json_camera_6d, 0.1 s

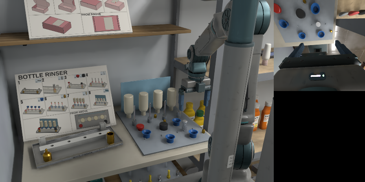R 240 61 1090, 0 93 38, 94 -14 33, 110. Base. Camera 633, 0 -93 -38
{"arm": {"position": [0.240, 0.061, 1.090], "rotation": [-0.354, -0.354, 0.866, 0.935, -0.137, 0.327], "gripper": 0.110}, "base": [0.000, 0.000, 0.000]}

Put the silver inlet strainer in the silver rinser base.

{"arm": {"position": [0.240, 0.080, 1.097], "rotation": [-0.354, -0.354, 0.866, 0.935, -0.137, 0.327], "gripper": 0.110}, "base": [0.000, 0.000, -0.001]}
